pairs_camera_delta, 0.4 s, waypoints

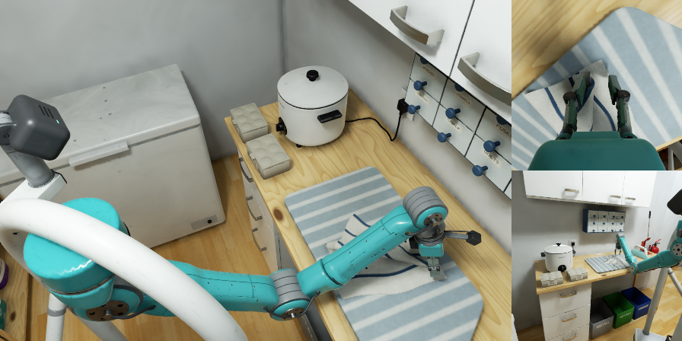R 462 240 1003, 38 68 62, -25 73 -64, 40. Camera 1907, -9 -67 -73

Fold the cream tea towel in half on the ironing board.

position x=-31 y=-60 z=+4 rotation rx=-1.5 ry=+5.4 rz=-6.2 grip=+3
